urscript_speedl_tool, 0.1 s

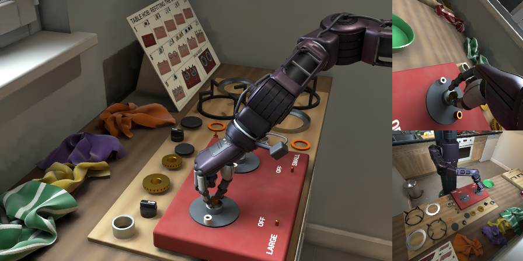R 33 498 639, 0 100 0, -98 1 -18, 1, tips 2 28 104, 24 46 105, 5 38 58, -8 35 52, -18 34 47. Base. Camera 586, 0 49 87, 100 0 0

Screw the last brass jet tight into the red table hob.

speedl(in_tool([0.000, 0.000, 0.000, 0.00, 0.00, 0.00]), a=5)
rq_move(255)
set_thumb([0.039, 0.012, -0.002])
set_index([-0.013, -0.025, -0.011])
set_middle([0.000, 0.000, 0.000])
set_ring([0.000, 0.000, 0.000])
set_little([0.000, 0.000, 0.000])
set_base([0.000, 0.000, 0.00])
